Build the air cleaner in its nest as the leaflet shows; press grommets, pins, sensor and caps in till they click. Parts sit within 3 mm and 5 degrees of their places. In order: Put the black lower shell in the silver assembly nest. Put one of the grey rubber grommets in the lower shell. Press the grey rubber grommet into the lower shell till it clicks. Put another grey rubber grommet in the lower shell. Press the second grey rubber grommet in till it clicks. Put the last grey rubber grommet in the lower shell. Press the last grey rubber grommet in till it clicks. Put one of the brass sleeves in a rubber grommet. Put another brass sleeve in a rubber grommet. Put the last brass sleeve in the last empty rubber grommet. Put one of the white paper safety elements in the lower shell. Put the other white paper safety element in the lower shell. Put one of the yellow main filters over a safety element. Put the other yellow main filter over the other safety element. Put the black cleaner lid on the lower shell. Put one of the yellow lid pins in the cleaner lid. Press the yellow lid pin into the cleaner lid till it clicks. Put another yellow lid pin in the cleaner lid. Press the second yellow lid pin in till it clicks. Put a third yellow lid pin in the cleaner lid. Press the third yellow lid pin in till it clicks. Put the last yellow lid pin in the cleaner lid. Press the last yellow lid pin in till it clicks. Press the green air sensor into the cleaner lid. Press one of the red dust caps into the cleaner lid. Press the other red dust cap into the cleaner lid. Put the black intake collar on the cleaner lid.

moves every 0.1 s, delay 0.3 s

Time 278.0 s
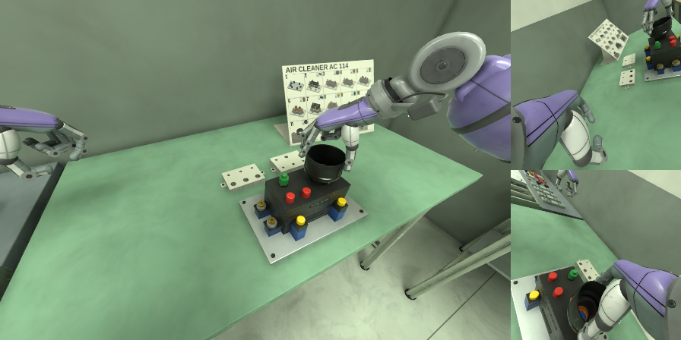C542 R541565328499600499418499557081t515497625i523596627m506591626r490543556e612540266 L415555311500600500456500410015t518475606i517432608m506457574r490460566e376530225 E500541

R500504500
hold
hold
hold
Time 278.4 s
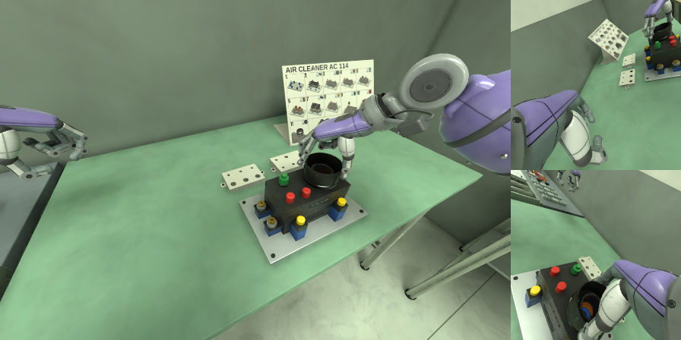C542 R541569328499600500418499557081t515497625i523596627m506591626r490543556e613541266 L415555311500600500456500410015t518475606i517432608m506457574r490460566e376530225 E500541

hold
R500501500t500508501i500499500m500496500
Rt500499500i500501500m500499500
Rm500501500
Rt500499500i500502499m500502500
Rt500499500m500502500
Rt500498500m500503500
Rt500497500m500504500
Ri500503499
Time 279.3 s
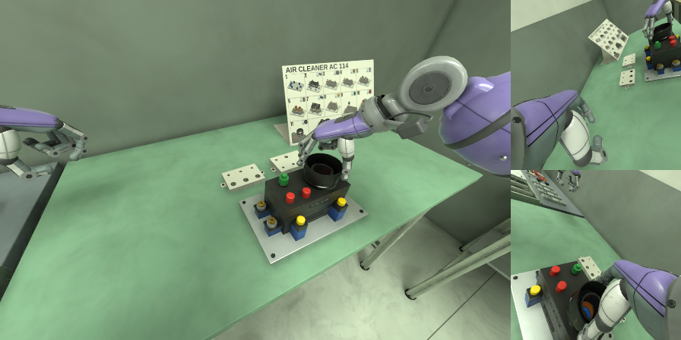C542 R541570328499600500418499557085t515495624i523597627m506592626r490543556e613541266 L415555311500600500456500410015t518475606i517432608m506457574r490460566e376530225 E500541

Ri500504499
Rt501501500i500505499
hold
Ri500502499
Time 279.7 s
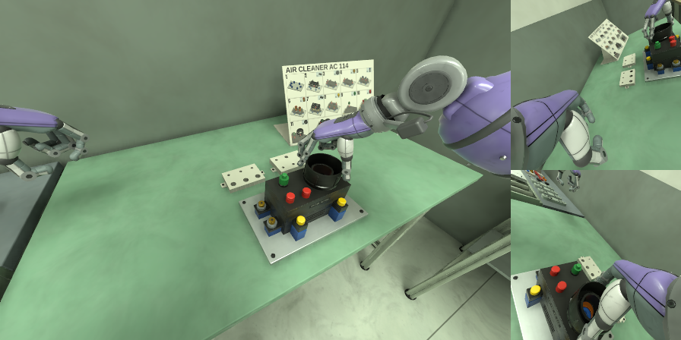C542 R541569328499600499418499557091t514490624i523596627m506596626r490543556e613541266 L415555311500600500456500410015t518475606i517432608m506457574r490460566e376530225 E500541

Ri500502499m500504500r500499503
Ri500504499m500507500r500499505
Rt500499500r500499506
Rr500499506
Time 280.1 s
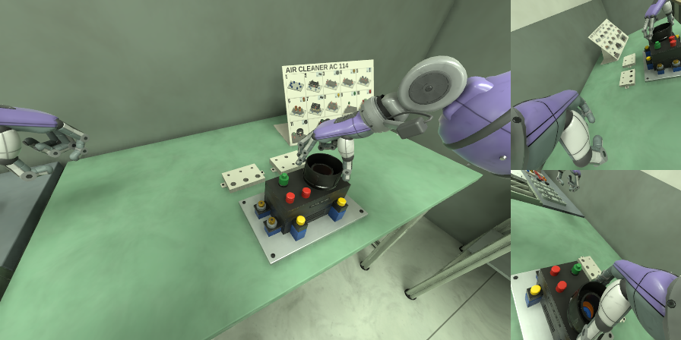C542 R541570328499600499418499557092t515491624i523599626m506597626r490543556e613541266 L415555311500600500456500410015t518475606i517432608m506457574r490460566e376530225 E500541

Rr500499505
hold
Rr500499502
hold
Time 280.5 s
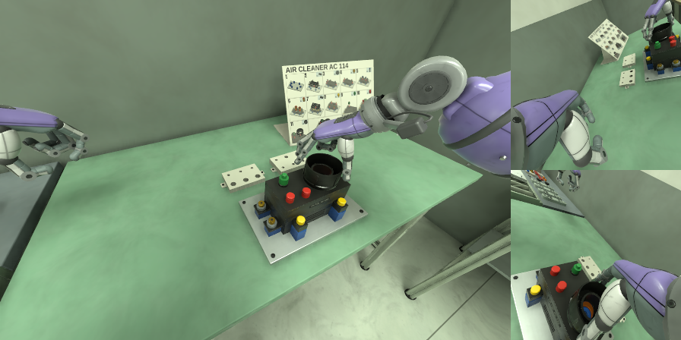C542 R541570328499600499418499557096t515490624i523604625m506603626r490541563e613541266 L415555311500600500456500410015t518475606i517432608m506457574r490460566e376530225 E500541

hold
R500490500
R501480499
R508474497500501500500
R517475494500502500500
